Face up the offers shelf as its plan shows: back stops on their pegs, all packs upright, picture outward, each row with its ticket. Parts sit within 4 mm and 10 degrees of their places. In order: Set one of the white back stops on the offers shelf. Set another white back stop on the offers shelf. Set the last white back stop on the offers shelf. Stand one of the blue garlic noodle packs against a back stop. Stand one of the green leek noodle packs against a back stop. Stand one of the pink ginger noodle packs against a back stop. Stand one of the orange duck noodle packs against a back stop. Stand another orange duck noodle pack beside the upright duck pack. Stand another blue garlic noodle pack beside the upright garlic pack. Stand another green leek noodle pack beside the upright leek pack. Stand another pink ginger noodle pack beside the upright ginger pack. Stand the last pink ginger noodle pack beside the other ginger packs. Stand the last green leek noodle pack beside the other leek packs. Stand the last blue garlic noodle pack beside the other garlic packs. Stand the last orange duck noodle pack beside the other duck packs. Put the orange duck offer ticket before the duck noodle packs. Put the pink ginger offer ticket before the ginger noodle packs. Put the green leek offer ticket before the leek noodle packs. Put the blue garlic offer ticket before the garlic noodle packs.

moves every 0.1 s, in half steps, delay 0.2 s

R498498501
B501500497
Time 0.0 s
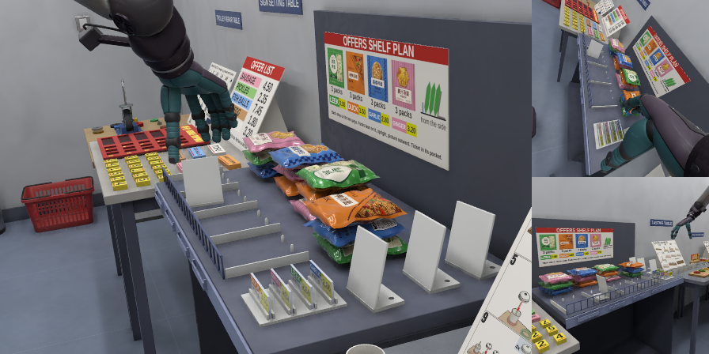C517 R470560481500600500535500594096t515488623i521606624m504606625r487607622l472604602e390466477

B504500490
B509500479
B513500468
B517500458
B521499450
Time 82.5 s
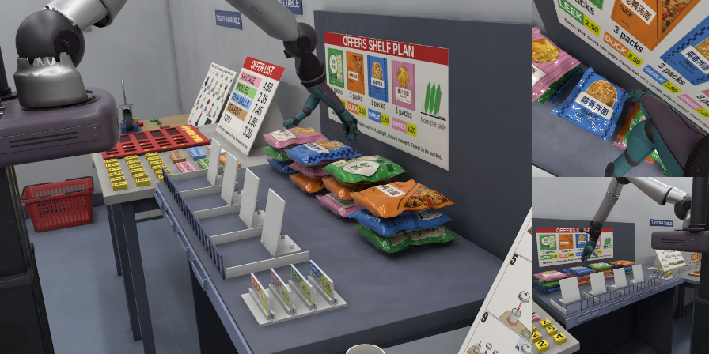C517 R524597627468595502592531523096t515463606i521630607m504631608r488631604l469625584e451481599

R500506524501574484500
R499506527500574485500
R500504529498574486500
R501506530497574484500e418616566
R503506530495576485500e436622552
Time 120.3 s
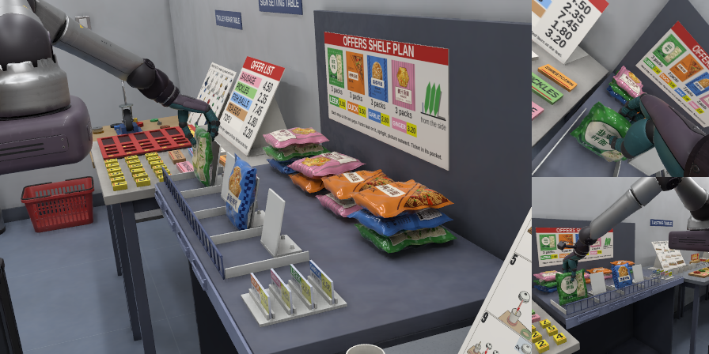C517 R450604669512599504593487536029t516524624i521568625m504568625r488567621l473568609e366507602

R499502498
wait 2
R497500497t499517496i500491498m500495499r500498499l500499500
Rt501500500i500499500m500499500r500499500l501500500
R494500496t500498500i500502500m500502500r500502500l500502500
R494500496t500497500i500504500m500504500r500504500l500505500
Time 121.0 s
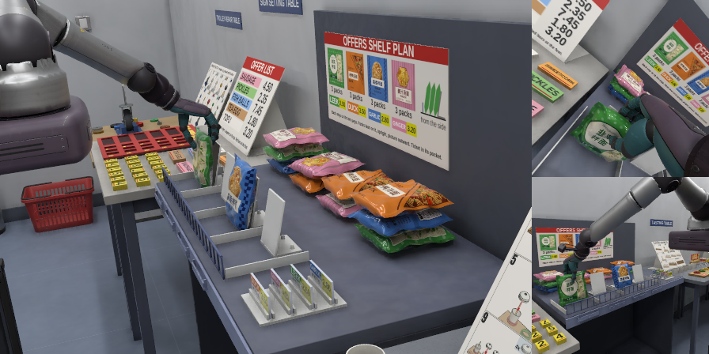C517 R450605669512599504593487536030t516523624i521568625m504568625r488568621l473568609e366508602

R498490496t500494500i500508500m500508500r500506500l499510500
R504478498t499495500i500507500m500507500r500507500
R508466498t499497500i500503500m500503500
R509460500t499501500r500502500
R509448500
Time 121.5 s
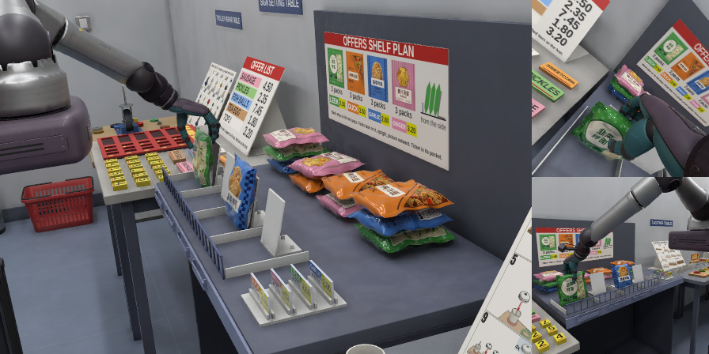C517 R450603669512599504593487536045t515517625i521577626m504576625r488575621l473577609e366506602

R506436499i500499500
R504430498
R501432497
R500446496
R498460496
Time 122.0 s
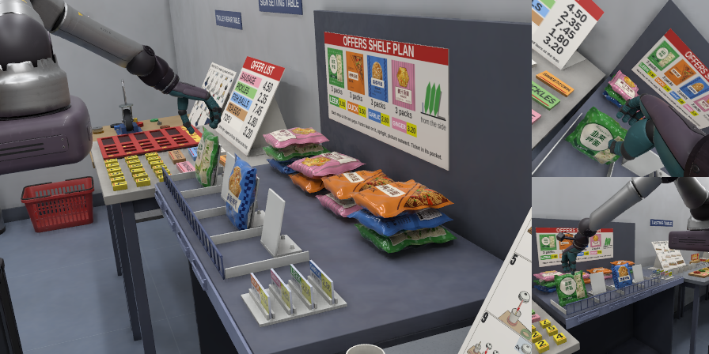C517 R451591669512599504593487536042t515518625i521576625m504575625r488576621l473578609e367497599

R498476496
hold
hold
R499498498
hold
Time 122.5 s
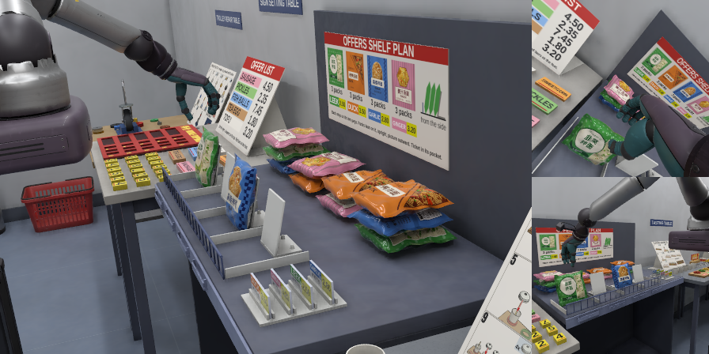C517 R451585669512599504593487536042t515518625i521575625m504575625r488576621l473578609e366494598

hold
R512502492498482505500t500491500i500509500m500509500r500509500l500509500
R524504485495466509500
R540506477493448514500
R545506473490436516500
R547504474488430517500
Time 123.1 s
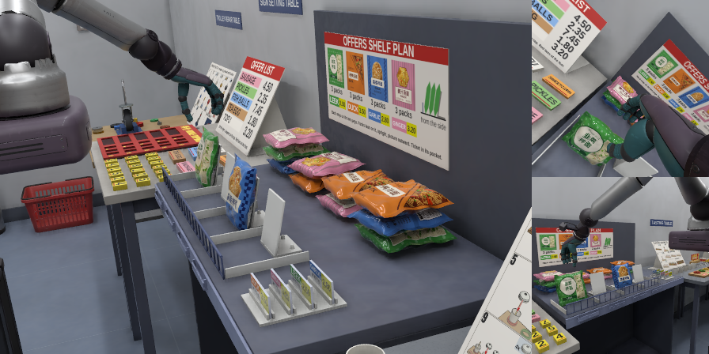C517 R454586667507600503586492550059t515510625i521584626m504584625r488584622l473587609e377485598

R548502476487426515500
R547500478487426515500e729460427
R548498480486426513500e713490422
R547498478485426511500
R547500478482426508500
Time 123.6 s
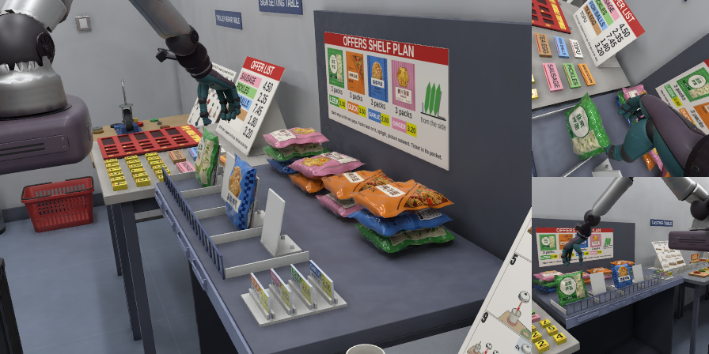C517 R464588662497600492550508586060t515509625i521584625m504584625r488585621l473587609e423471586

R548502476481428507500
R548504476480428505500
R546506475481428502500
R545508473480428500500
R543510474479428498500
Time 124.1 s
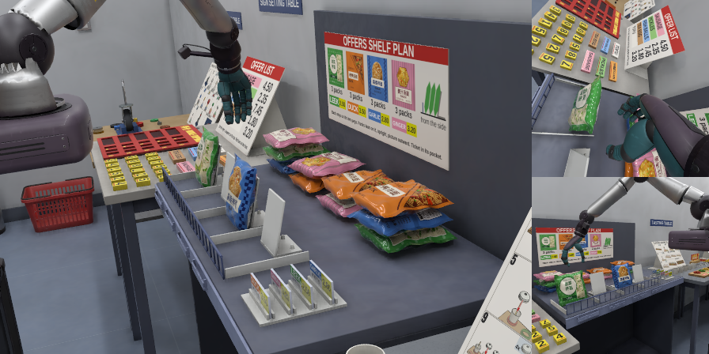C517 R474589657502597477499523597060t515509625i521584625m504584625r488585621l473587609e450480575

R542510472480428496500
R540510473481428491500
R539510471480428490500
R538510472482428489500
R539510471483428486500
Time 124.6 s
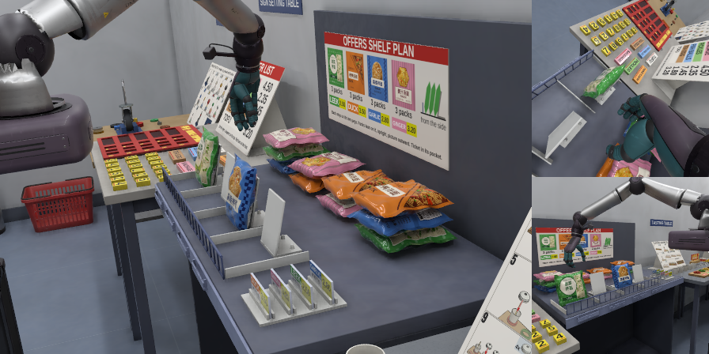C517 R484591651521593468452538579060t515509625i521584625m504584625r488585621l473587609e457492576

R540510468486428484500
R540510468487428482500
R540510468489428481500
R540510468489428481500
R540512466493428479500
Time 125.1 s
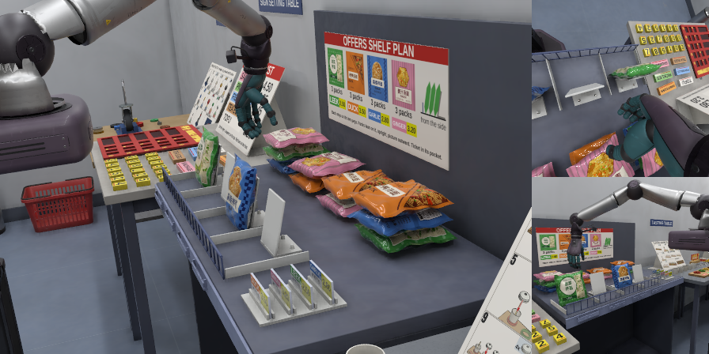C517 R493594646546586477425552541060t515509625i521584625m504584625r488585621l473587609e458497577

R541514464494428478500
R541514464497430479500
R540514466500432480500
R535514471501440482500
R528514476501450484500
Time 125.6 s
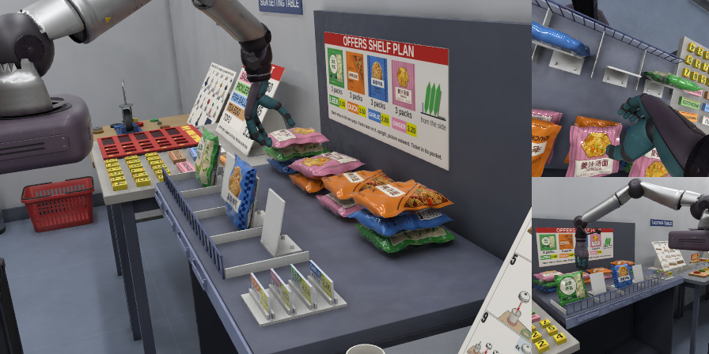C517 R503597640564577503423564498060t515509625i521584625m504584625r488585621l473587609e460494574

R519514480501462488500
R513512485501474493500
R507508490502484495500
hold
R500500496
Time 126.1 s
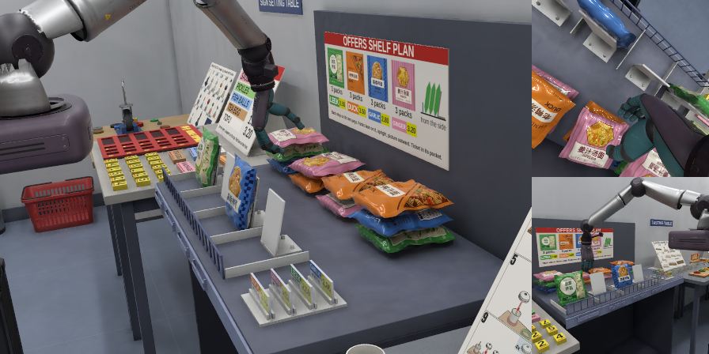C517 R508600637567571522432570478060t515509625i521584625m504584625r488585621l473587609e462492570

R500498496500500500500
hold
hold
R504528498
R511558499500502500500
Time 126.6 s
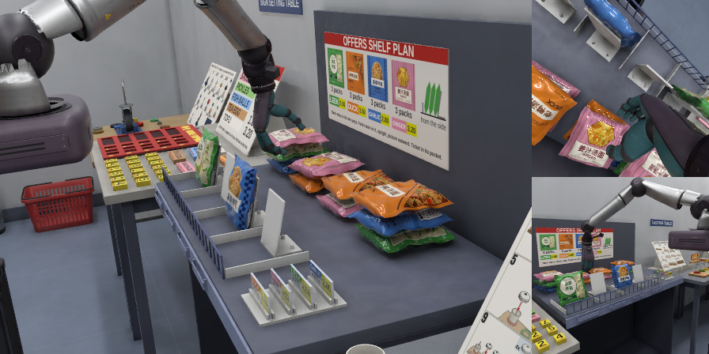C517 R508600637567571523433571478060t515509625i521584625m504584625r488585621l473587609e462492570

R516580501
R522578505
R535554508
R548528513
R559508517
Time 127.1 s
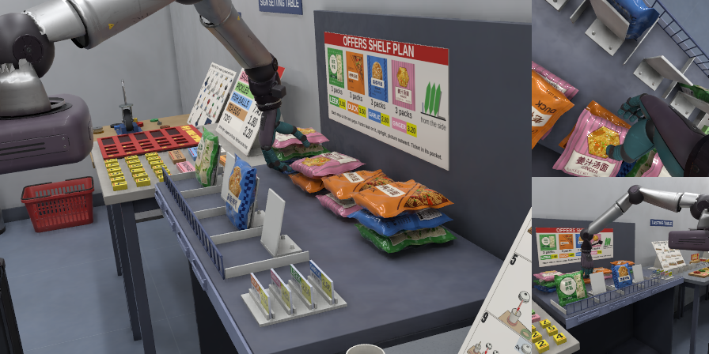C517 R512614638567571522433571478060t515509625i521584625m504584625r488585621l473587609e464504573

R561500518
R556496516503500497500
R547494511503500492500
R535492508503500488500
R525492506504500485500
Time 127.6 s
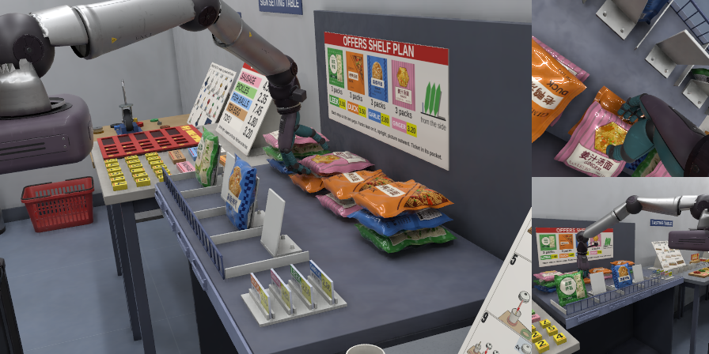C517 R524615642568570522434572479060t515509625i521584625m504585625r488585621l473587609e465515575

hold
hold
hold
R499496498502500499500r499500500
hold
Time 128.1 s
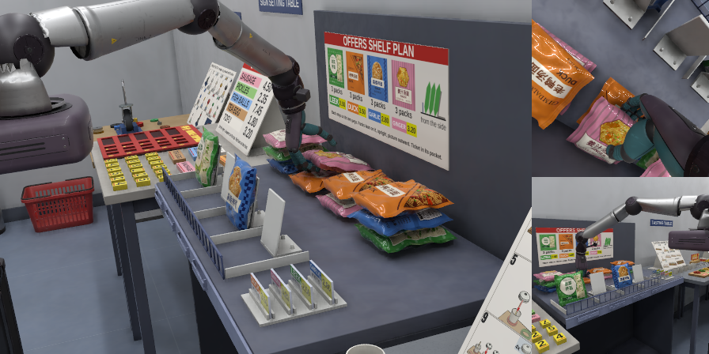C517 R528614643572565523438576480061t515509625i521585625m504585625r488585621l473587609e464516576

Rr499499500
Rr500499500
Rt500504500i500495500m500495500r500495500l500496500
Rr501499500
Rt500504500i500495500m500495500l500496500
Rt500504500i500495500m500495500r500502500l500496500
Ri500495500m500495500l500496500
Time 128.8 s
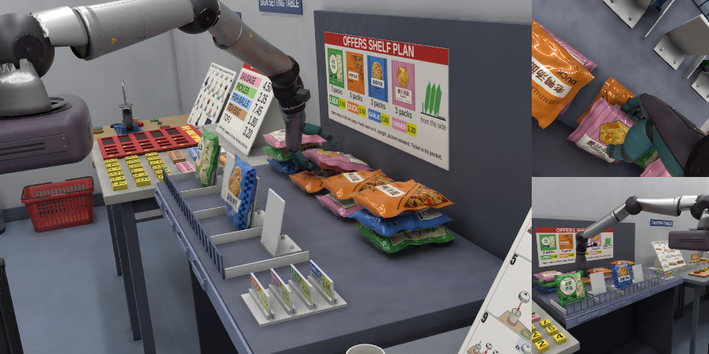C517 R528614643573565524438576480054t515512625i521581626m504581625r487583622l473583609e464515576

Rt500504500i500495500m500495500l500496500
Rt500504500i500495500m500495500l500496500
Rt500504500i500494500m500495500l500496500
Rt500504500i500494500m500495500l500496500
Rt500505500i500494500m500495500l500496500
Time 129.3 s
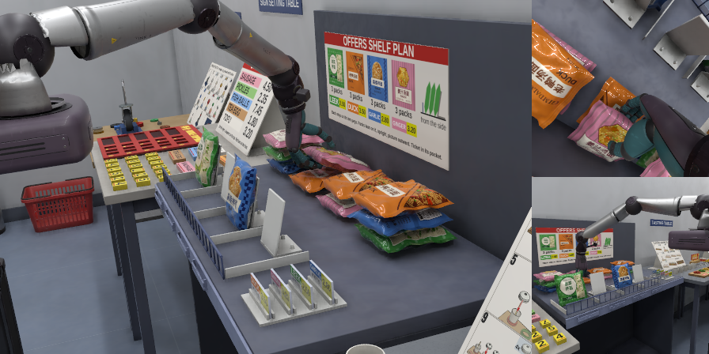C517 R528614643573565524438576480042t515517625i521574626m504574625r487584622l473577609e464515576

Rt500505500i500499500m500495500l500496500
Rt500505500m500495500l500496500
Rt500505499i500495499m500498499r500499500l500492500
Rt501518495i500488497m500495498r500498500
Rt503530490i499482495m500492497r500496500l500499500
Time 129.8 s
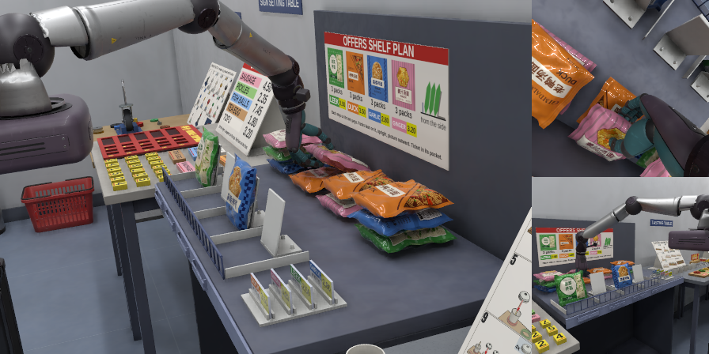C517 R528614643573565524438576480032t515522625i521570626m504569626r487584622l473570609e464515576

Rt503535487i499483495m500492497r500495500l500498499
R498498496i499482495m500491497r500495500
R498496496i500481494m501490497r500495500
R493484494498500505500r500495499l501498500
R485466491495500513500t503532488r500495499
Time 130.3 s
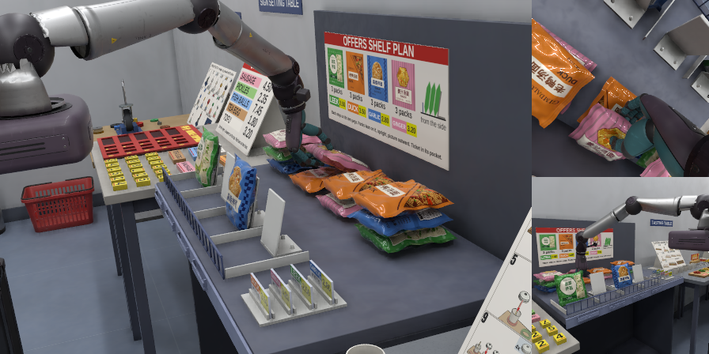C517 R528613643573564524439576480029t515524624i521568626m504568625r487578622l472569609e464515576

R475444489493500523500
R469426486492500530500r500497500l500498500
R464418484489500534500
R460414485490500535500m500489496r500497500
R458414484489500534500
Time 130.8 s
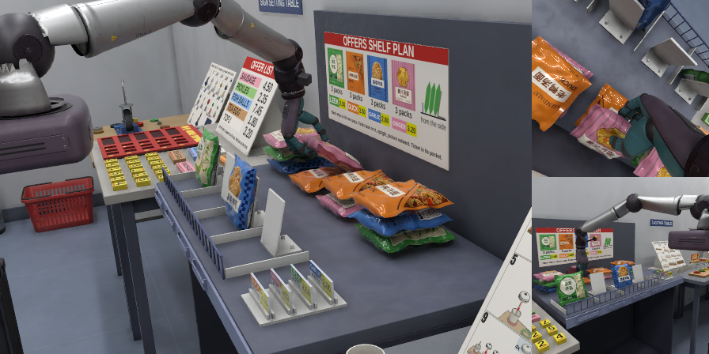C517 R523603641561576520427565476028t516525624i522568626m504568625r487572621l473569609e465510574

R455410483490500531500r500497500
R449406480490500527500
R446402479494502520500
R446408479496502515500r501497500l500498500
R450422483496500511500
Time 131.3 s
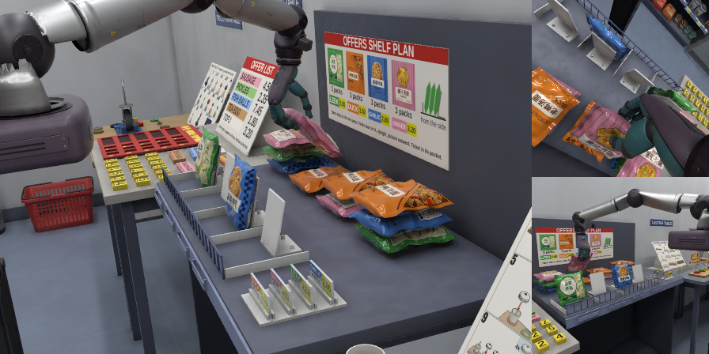C517 R513585638544589514416546473028t516525624i522568626m504568625r487569621l473569609e465502571

R458440486497500508500
R471456489
R482472491499500503500
R490484493
hold
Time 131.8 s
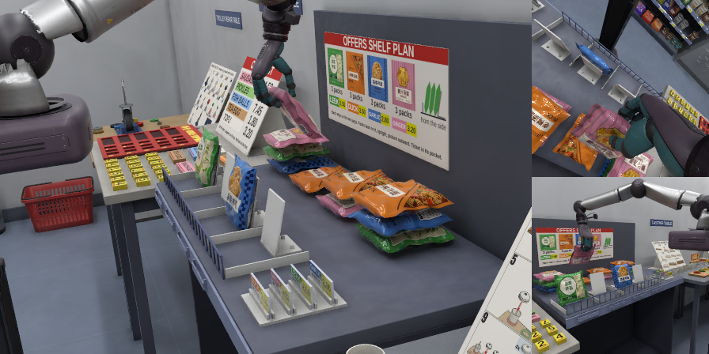C517 R505573635539591513413541472028t516525624i522568626m504568625r488569621l473568609e464492567

hold
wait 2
R495482485499516503500
R492470468500534504500t501532488i499480493r500497499l501498499
R491464451499552507500
R488468440500564509500
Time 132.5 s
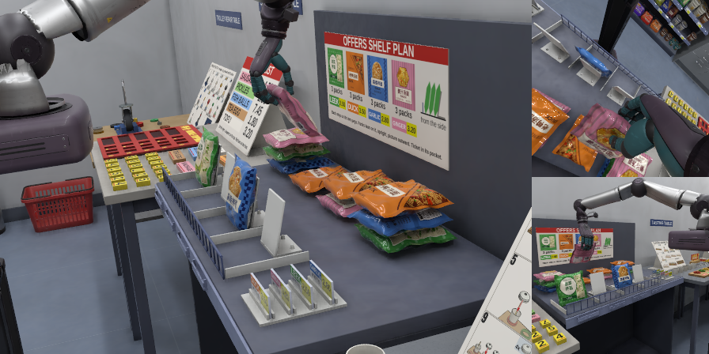C517 R504571634538592511412540476028t516525624i522568626m504568625r488569621l473568609e464490566

R487476433501570511500
R486480432501572513500l500500501
R487484429503572512500
R487486429505572511500
R487488429505572511500
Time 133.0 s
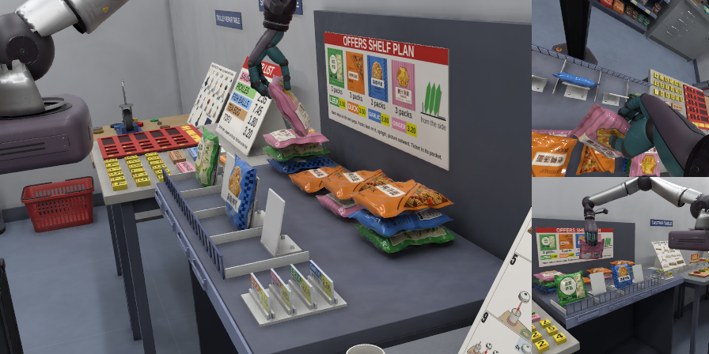C517 R502566622533594494408533519028t516524624i522567625m504568625r488568621l474568609e465479552

R487488429507572510500m500491497l500498499
R490490430507574510500
R489492428509574509500
R489494428510574508500
R488494426510572507500
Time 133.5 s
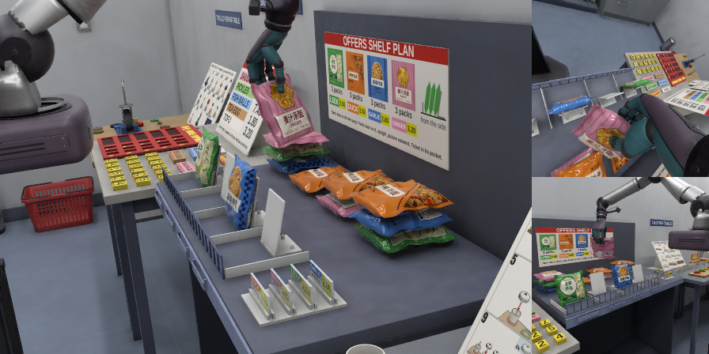C517 R499564607519597483429525566028t516524624i522567625m504568625r488568621l473567609e462467536

R488496426511572506500
R488498426511572504500
R486500427511572504500
R486502427512572501500
R486502427512572501500
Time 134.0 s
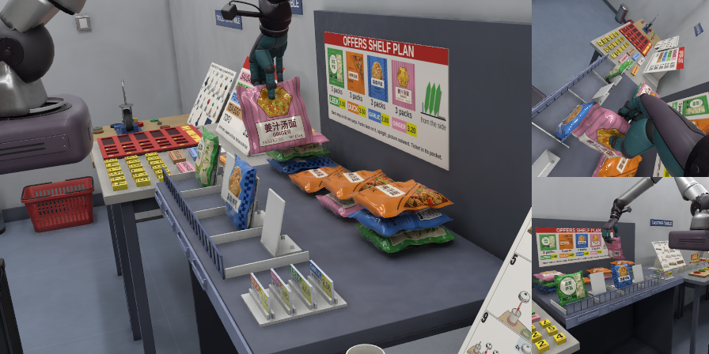C517 R497564592506599484472516595028t516524624i522567625m504568625r488568621l473567609e453457522

R486504427511572499500
R486506427511572499500
R486510427512572497500
R485512425511572495500
R483514424510574493500
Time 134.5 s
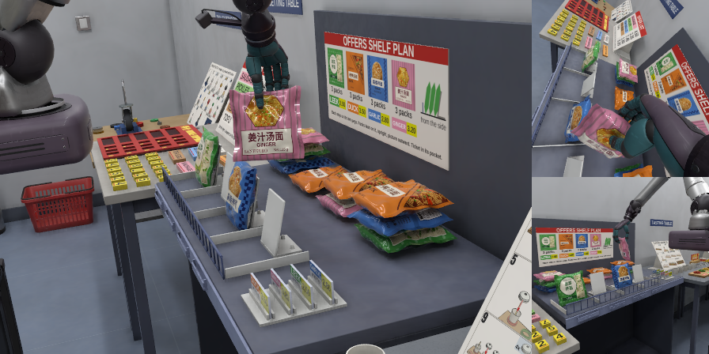C517 R494565577499600492524508597028t516524624i522567625m504568625r488568621l473567609e441449512

R482516427508574494500
R482520427508572494500
R483528429507572492500
R484538428507572490500
R484554432505566491500
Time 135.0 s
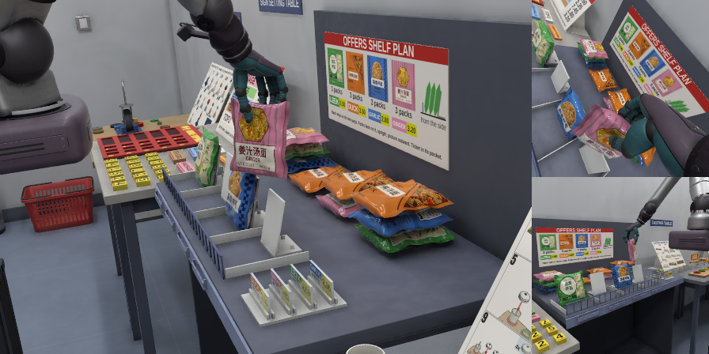C517 R491569562501600500571499571028t516524624i522567625m504568625r488568621l473567609e435448500

R486570440503558492500
R489578461502538495500
R492578482500520496500
R495564494
R497546499499502498500
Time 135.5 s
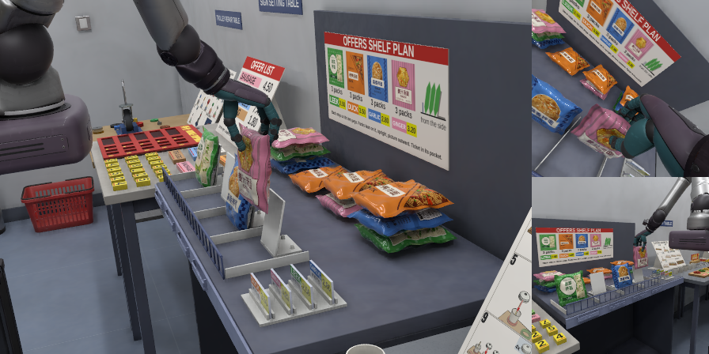C517 R489582550506600502593493536028t516524624i522567625m504568625r488568621l473567609e448463486

R497524499
hold
hold
hold
hold
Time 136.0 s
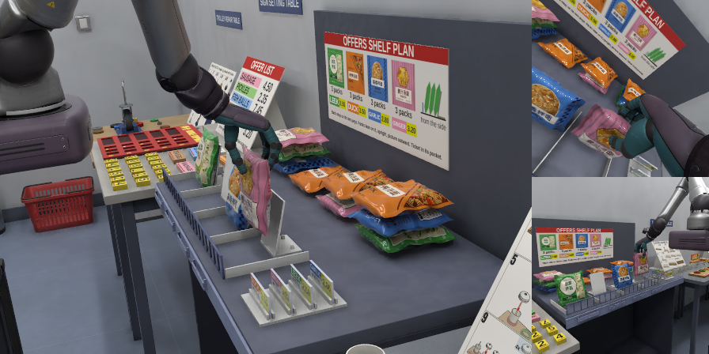C517 R488590550507600502594492534028t516524624i522567625m504568625r488568621l473567609e454470484

hold
R498498501t500532489
hold
R498500501
hold
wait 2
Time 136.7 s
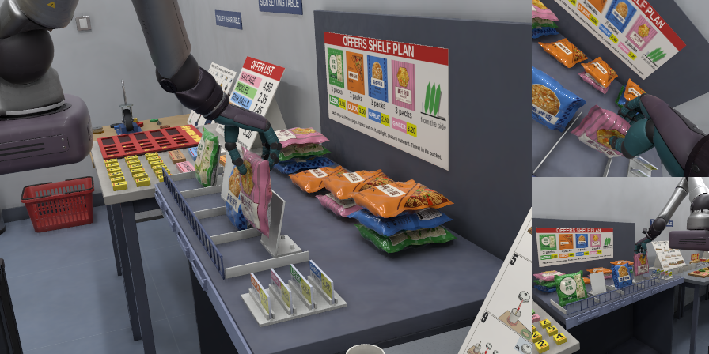C517 R488590550507600502594493534028t515524624i522567625m504567625r488568621l473567609e455470484

R500516500502502504500e513520494
R500534500501504506500e526538495
R502552499
R500556500499504503500
R500552500
R497544499
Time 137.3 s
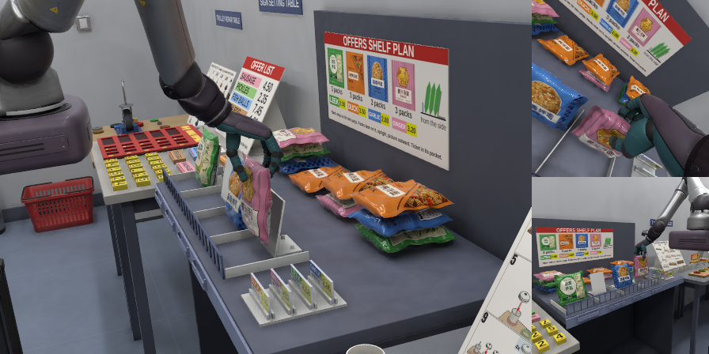C517 R489596550505600502594495532028t515524624i522567625m504567625r488568621l473567609e460478483

R497532499500500500500
R497520499
R500510500
hold
Rt502533488i498482494m501491497r500497499l500499500
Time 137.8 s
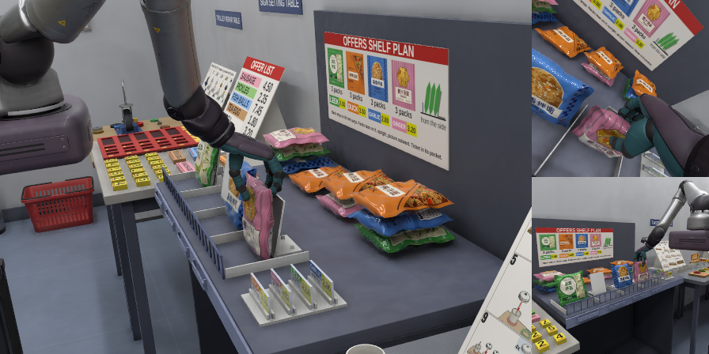C517 R489604550504600502595496532028t515524624i522567625m504567625r488568621l473567609e464485482

R497500499
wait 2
Rt501517496i500491498m500495499r500499500l500499500
R495500498t500499500i501500500m500499500r501500500l500501500
R492500497t500498500i500502500m500502500r500502500l500503500
R492498497t500496500i500504500m500504500r500505500l500505500
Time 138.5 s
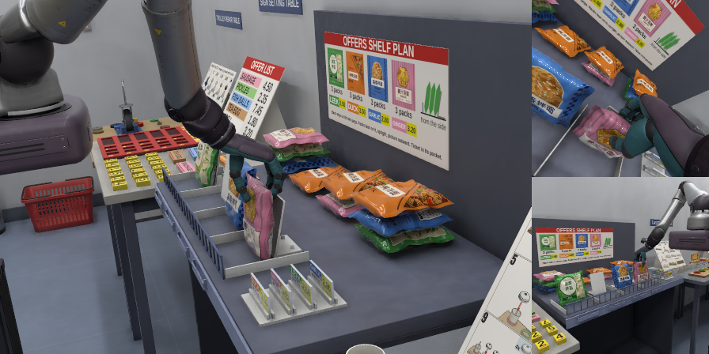C517 R489604550504600502595496532029t515523625i520567625m504568625r488568621l473567609e464485482

R495490498t500493499i500508500m500509500r499509500l500509500
R500478500t500495500i500508500r500506501e488480499
R503468503t500498500i500504500m500504500l500505500
R506462504t500501500
R506450504t500502500m500499500
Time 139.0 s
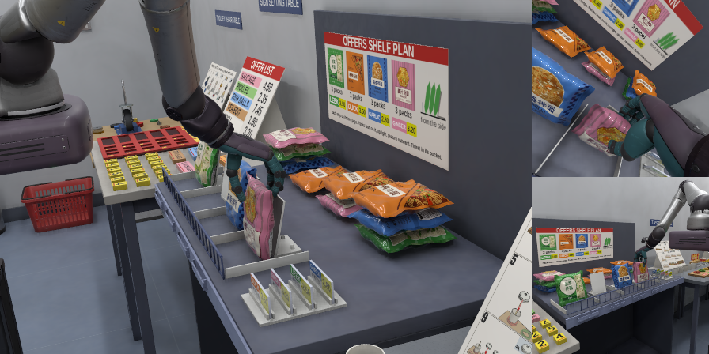C517 R488602550504600502595496532045t515516624i520576625m504576625r488576621l473576609e463483482

R505438502
R503430501i501499500
R500434500e445426519
R498446501
R497462499
